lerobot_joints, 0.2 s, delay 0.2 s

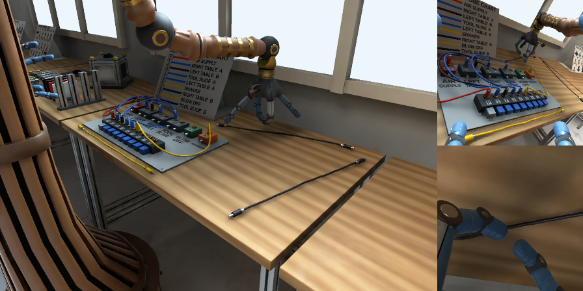R joints -15 26 36 64 -15 -85 -75, 696 -313 52, 0 0 -100, 52 85 0, 16, tips 0 -18 163, 146 0 157, 0 18 163, -146 0 158. L joints 13 -56 33 98 126 -90 34, 123 297 244, 84 -55 1, -19 -26 95, 195, tips 0 110 179, 110 0 179, 0 -109 179, -109 0 179. Torso joints 622. Camera -220 -1006 505, 63 64 -44, 72 -70 0
{"right_j1.pos": -14.9, "right_j2.pos": 25.7, "right_j3.pos": 35.8, "right_j4.pos": 63.5, "right_j5.pos": -14.7, "right_j6.pos": -85.2, "right_j7.pos": -75.2, "right_grip.pos": 8, "right_thumb_x.pos": 0.0, "right_thumb_y.pos": -18.0, "right_thumb_z.pos": 162.8, "right_index_x.pos": 145.7, "right_index_y.pos": 0.1, "right_index_z.pos": 157.4, "right_middle_x.pos": 0.4, "right_middle_y.pos": 18.0, "right_middle_z.pos": 162.9, "right_ring_x.pos": -146.0, "right_ring_y.pos": -0.3, "right_ring_z.pos": 157.6, "left_j1.pos": 13.0, "left_j2.pos": -55.7, "left_j3.pos": 33.0, "left_j4.pos": 97.8, "left_j5.pos": 125.9, "left_j6.pos": -89.8, "left_j7.pos": 33.5, "left_grip.pos": 100, "left_thumb_x.pos": 0.0, "left_thumb_y.pos": 109.8, "left_thumb_z.pos": 178.6, "left_index_x.pos": 110.1, "left_index_y.pos": 0.0, "left_index_z.pos": 178.6, "left_middle_x.pos": 0.0, "left_middle_y.pos": -109.4, "left_middle_z.pos": 179.4, "left_ring_x.pos": -109.3, "left_ring_y.pos": 0.0, "left_ring_z.pos": 179.3, "t1.pos": 622.2}

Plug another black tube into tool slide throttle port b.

{"right_j1.pos": -17.0, "right_j2.pos": 27.8, "right_j3.pos": 39.8, "right_j4.pos": 60.4, "right_j5.pos": -17.6, "right_j6.pos": -82.8, "right_j7.pos": -61.0, "right_grip.pos": 8, "right_thumb_x.pos": 0.0, "right_thumb_y.pos": -18.1, "right_thumb_z.pos": 162.8, "right_index_x.pos": 145.3, "right_index_y.pos": 0.1, "right_index_z.pos": 157.8, "right_middle_x.pos": 0.4, "right_middle_y.pos": 18.1, "right_middle_z.pos": 162.8, "right_ring_x.pos": -145.7, "right_ring_y.pos": -0.4, "right_ring_z.pos": 157.7, "left_j1.pos": 13.0, "left_j2.pos": -55.7, "left_j3.pos": 33.0, "left_j4.pos": 97.7, "left_j5.pos": 125.8, "left_j6.pos": -89.8, "left_j7.pos": 33.4, "left_grip.pos": 100, "left_thumb_x.pos": 0.0, "left_thumb_y.pos": 110.3, "left_thumb_z.pos": 178.7, "left_index_x.pos": 110.2, "left_index_y.pos": 0.0, "left_index_z.pos": 178.5, "left_middle_x.pos": 0.0, "left_middle_y.pos": -109.8, "left_middle_z.pos": 179.2, "left_ring_x.pos": -109.9, "left_ring_y.pos": 0.0, "left_ring_z.pos": 179.5, "t1.pos": 623.2}
